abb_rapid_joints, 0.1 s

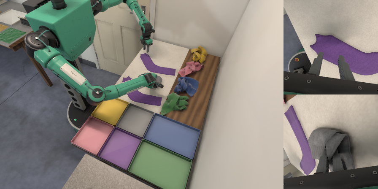R joints 58 7 -83 67 -93 48 -135, 605 159 26, -2 64 -77, 2 -77 -64, 9. L joints 37 81 -62 119 71 -72 102, 413 437 83, 0 0 -100, 89 -46 0, 36. Torso joints 688. Base. Camera 894 -696 1013, -26 56 -79, 91 42 0
T_ROB_R: MoveAbsJ [58.4,7.4,-83.0,66.7,-92.7,48.0,-134.6], vmax, fine, tool0;
T_ROB_R: g_MoveTo 9.3;
T_ROB_L: MoveAbsJ [37.2,81.1,-62.2,119.3,71.1,-72.4,102.1], vmax, fine, tool0;
T_ROB_L: g_MoveTo 35.8;
Set_torso [688.1];
Set_base [0.0,0.0,0.0];

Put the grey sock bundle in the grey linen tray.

T_ROB_R: MoveAbsJ [60.2,7.3,-84.2,68.1,-94.2,49.6,-131.1], vmax, fine, tool0;
T_ROB_R: g_MoveTo 4.6;
Set_base [0.0,-0.2,0.0];
